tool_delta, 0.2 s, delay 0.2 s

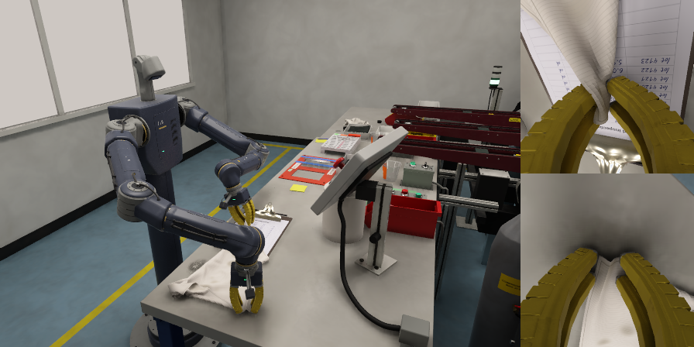R -61 794 850, -4 100 0, -100 -4 -3, 24. L -71 760 1286, 31 94 -15, -85 34 40, 1. Camera 1661, -1 38 92, 100 3 0

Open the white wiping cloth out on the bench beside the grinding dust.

R522501500500500500498 L500500500500500500501
